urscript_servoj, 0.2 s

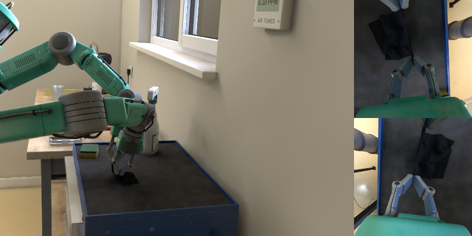R joints 106 20 70 84 -55 -77 -33, 505 -76 1012, -25 19 -95, 97 0 -25, 3. L joints 123 3 41 81 -21 -62 -51, 505 36 1012, -25 -19 -95, -97 1 25, 4. Torso joints 342. Base. Camera 300 -1352 1506, 29 93 -23, 96 -28 6
servoj([1.8552, 0.3529, 1.2277, 1.4734, -0.9581, -1.3361, -0.5709]) # right
rq_move(249) # right
servoj([2.1513, 0.0525, 0.7169, 1.4063, -0.3706, -1.0841, -0.8907]) # left
rq_move(247) # left
set_torso([0.342])
set_base([0.000, 0.000, 0.0000])

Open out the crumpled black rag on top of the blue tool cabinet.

servoj([1.8331, 0.3728, 1.2153, 1.5384, -0.9639, -1.3046, -0.5384]) # right
rq_move(255) # right
servoj([2.1384, 0.0552, 0.7085, 1.4672, -0.3671, -1.0446, -0.8761]) # left
rq_move(243) # left
set_base([0.000, 0.000, 0.0001])
